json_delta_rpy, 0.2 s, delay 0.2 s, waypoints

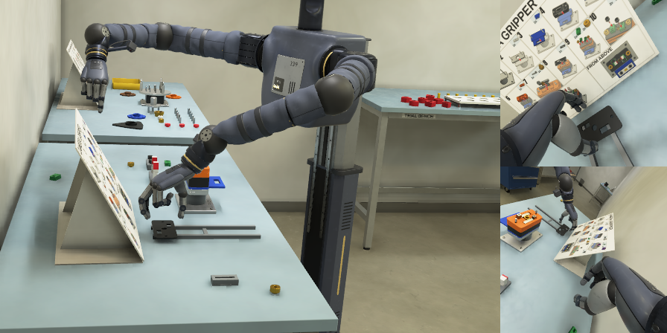R 577 -286 1087, 0 1 -100, 45 89 1, 10, tips 16 29 125, 15 65 125, 7 44 74, -10 40 66, -21 39 60. L 609 145 905, 1 -1 -100, -90 43 -2, 67, tips 15 -6 125, 24 -88 125, 6 -88 125, -10 -40 66, -22 -39 60. Base. Camera 1465 1550 1490, -60 -76 -27, -79 60 8

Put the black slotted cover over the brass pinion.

{"right": {"position": {"x": 1.6, "y": -3.1, "z": 1.3}, "rotation": {"roll": -0.4, "pitch": -0.1, "yaw": 0.0}, "grip": 0.10, "thumb": {"thumb_x": 0.1, "thumb_y": -0.2, "thumb_z": 0.0}, "index": {"index_x": -0.2, "index_y": -1.7, "index_z": 0.1}, "middle": {"middle_x": 0.0, "middle_y": 0.1, "middle_z": 0.2}, "ring": {"ring_x": -0.1, "ring_y": -0.2, "ring_z": -0.7}, "little": {"little_x": 0.3, "little_y": -0.1, "little_z": 0.1}}, "left": {"position": {"x": -0.7, "y": 0.4, "z": -2.2}, "rotation": {"roll": 0.0, "pitch": -0.1, "yaw": -0.1}, "thumb": {"thumb_x": 0.1, "thumb_y": 0.3, "thumb_z": 0.0}, "index": {"index_x": -0.2, "index_y": -0.4, "index_z": 0.0}, "middle": {"middle_x": 0.0, "middle_y": -0.5, "middle_z": 0.0}, "ring": {"ring_x": 0.0, "ring_y": -0.1, "ring_z": 0.4}, "little": {"little_x": 0.3, "little_y": 0.1, "little_z": -0.4}}, "base": {"forward": 0.1, "left": 0.0, "turn_left": 0.0}}
